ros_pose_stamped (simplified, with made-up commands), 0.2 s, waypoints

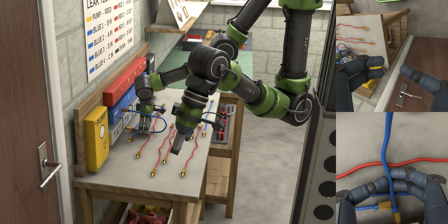R 573 -185 862, 0 14 -99, -2 99 14, 3, tips 0 -13 129, 12 6 132, -12 8 132. L 330 385 1142, 23 -38 -90, 16 92 -35, 24, tips 0 21 130, 12 -20 130, -12 -20 131. Base. Camera 188 1257 1614, 18 -90 -40, -98 -21 2
right_pose: {position: {x: 0.5732, y: -0.1850, z: 0.8617}, orientation: {x: -0.010, y: 0.998, z: 0.069, w: 0.001}}
right_gripper: {position: 0.0026}
right_thumb: {thumb_x: 0.0000, thumb_y: -0.0132, thumb_z: 0.1289}
right_index: {index_x: 0.0115, index_y: 0.0057, index_z: 0.1321}
right_middle: {middle_x: -0.0115, middle_y: 0.0075, middle_z: 0.1321}
left_pose: {position: {x: 0.3299, y: 0.3851, z: 1.1422}, orientation: {x: 0.056, y: 0.972, z: -0.186, w: 0.129}}
left_gripper: {position: 0.0240}
left_thumb: {thumb_x: 0.0000, thumb_y: 0.0211, thumb_z: 0.1295}
left_index: {index_x: 0.0115, index_y: -0.0201, index_z: 0.1304}
left_middle: {middle_x: -0.0115, middle_y: -0.0199, middle_z: 0.1306}
base: {forward: 0.0000, left: 0.0000, turn_left: 0.000}

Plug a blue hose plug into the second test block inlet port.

right_pose: {position: {x: 0.5554, y: -0.1870, z: 0.8727}, orientation: {x: -0.006, y: 0.998, z: 0.069, w: 0.000}}
right_gripper: {position: 0.0002}
right_thumb: {thumb_x: 0.0000, thumb_y: 0.0001, thumb_z: 0.1214}
right_index: {index_x: 0.0115, index_y: -0.0031, index_z: 0.1250}
right_middle: {middle_x: -0.0115, middle_y: -0.0036, middle_z: 0.1251}
left_pose: {position: {x: 0.3303, y: 0.3851, z: 1.1422}, orientation: {x: 0.057, y: 0.972, z: -0.185, w: 0.130}}
left_gripper: {position: 0.0243}
left_thumb: {thumb_x: 0.0000, thumb_y: 0.0213, thumb_z: 0.1292}
left_index: {index_x: 0.0115, index_y: -0.0200, index_z: 0.1303}
left_middle: {middle_x: -0.0115, middle_y: -0.0198, middle_z: 0.1302}
base: {forward: 0.0002, left: -0.0001, turn_left: 0.000}
